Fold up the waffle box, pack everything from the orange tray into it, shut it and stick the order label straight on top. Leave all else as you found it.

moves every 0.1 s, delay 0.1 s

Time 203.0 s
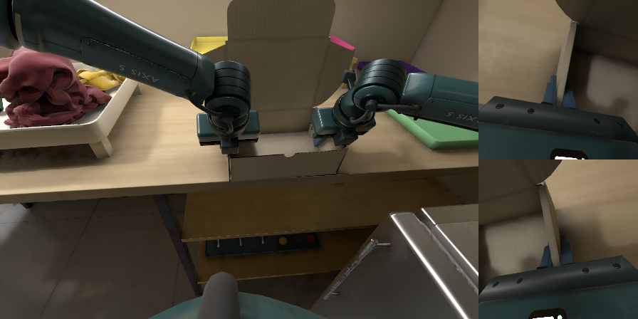C542 R547583356495587549599500511009e614536289 L490580347495587550600500509009e431498294 E496542

R474500502 L473500503
R474500503 L474500504500501500500
R475500503501499500500e484496514 L474500504
R476500502 L476500503
R478500502 L477500503
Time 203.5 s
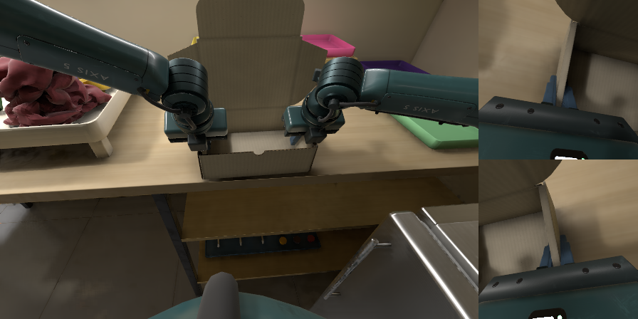C542 R533582357496587549600499510009e604534298 L476580349496586550600500509009e420497290 E496542

R480500502 L479499503e480505496
R481501501 L480500502499501500500e477509498
R483503501 L483501502
R487505501 L486503502
R493504500 L492502501
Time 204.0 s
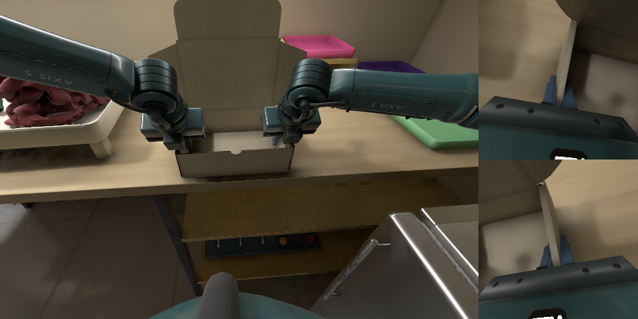C542 R523584358496587549600500509009e596534304 L466581351496587550600500508009e410501289 E496542

hold
hold
hold
R500503500502498501505 L499501501500500500508
hold
hold
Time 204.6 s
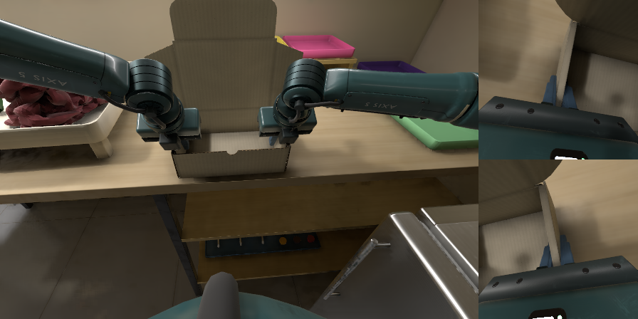C542 R523584358496587549600500509009e595534304 L466581351496587550600500508009e410501289 E496542

R500503500501498500500 L499503501
L499505501
R500503500 L500506500
L500508500
R500504500 L499510500
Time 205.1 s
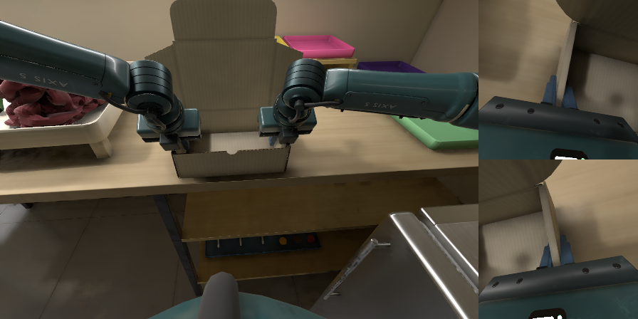C542 R523584358496587549600500509009e595534305 L466581351496586550600500508010e410501289 E496542

L499510500
R500505500 L500510500e497510504
L500510500
R500506500 L500509500e495511504
L500510500
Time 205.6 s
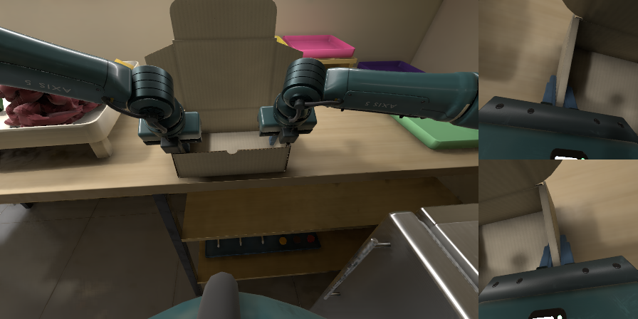C542 R523584358496587549600500509009e595534305 L466583351496587550600500508010e408504290 E496542

R500507500 L500511500
hold
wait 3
R500506500 L500507501
R500504500502499500514 L500504501500501500514
R500502500502499500513 L500502501500501500513
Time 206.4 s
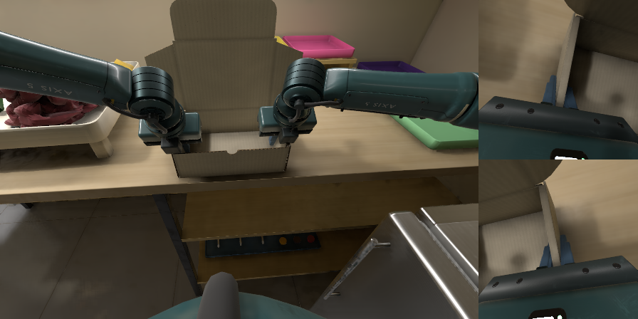C542 R523584358496587549600500509009e595534305 L466583351496587549600500508009e408505291 E496542

R500500500 L499499501
R500498500 L499496501
R500495500 L500494501
R500493500 L501493500501500500500
R501494500 L501495500
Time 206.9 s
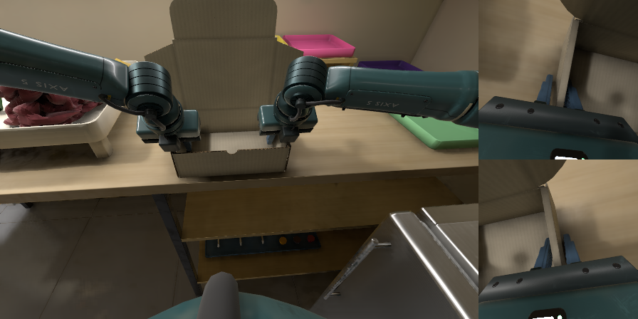C542 R523582358495587550599500510022e596533304 L465581351496587549600500507022e407504289 E496542

R501497501 L501498500
R500499501
L500500500
hold
hold
R501500500501500499504 L499499505502500504508
